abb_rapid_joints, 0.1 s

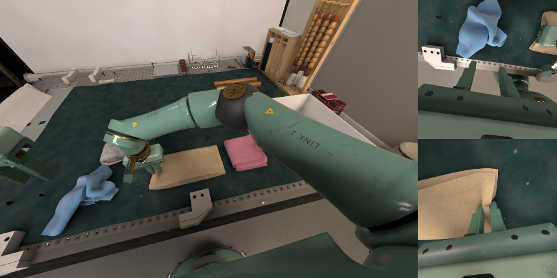R joints 100 -17 -113 64 -108 89 53, 457 117 818, 1 -10 -100, -2 99 -10, 13. L joints 132 73 -107 128 143 -116 88, 385 315 1013, 0 0 -100, -8 -100 0, 42. Torso joints 259. Base. Camera 174 -17 1289, 63 -15 -76, -22 -97 0
T_ROB_R: MoveAbsJ [100.2,-17.0,-112.6,64.4,-108.4,89.4,52.6], vmax, fine, tool0;
T_ROB_R: g_MoveTo 12.7;
T_ROB_L: MoveAbsJ [132.2,72.9,-107.3,127.8,143.4,-115.8,88.2], vmax, fine, tool0;
T_ROB_L: g_MoveTo 42.3;
Set_torso [258.9];
Set_base [0.0,0.0,0.0];

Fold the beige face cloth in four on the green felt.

T_ROB_R: MoveAbsJ [99.9,-15.8,-112.4,65.5,-108.4,88.6,52.9], vmax, fine, tool0;
T_ROB_R: g_MoveTo 6.8;
T_ROB_L: MoveAbsJ [132.3,72.7,-107.3,127.8,143.5,-115.8,88.3], vmax, fine, tool0;
Set_base [0.0,0.2,0.0];
